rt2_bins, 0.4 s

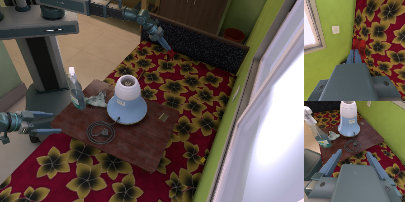R 842 124 470, -24 75 -62, 96 30 -1, 80. L 434 786 450, 34 62 -70, -33 -62 -71, 2. Camera 1436 264 1245, -60 28 -75, 31 94 10

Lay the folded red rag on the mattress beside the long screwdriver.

0 128 128 128 128 128 128 0 121 181 157 164 112 126 255
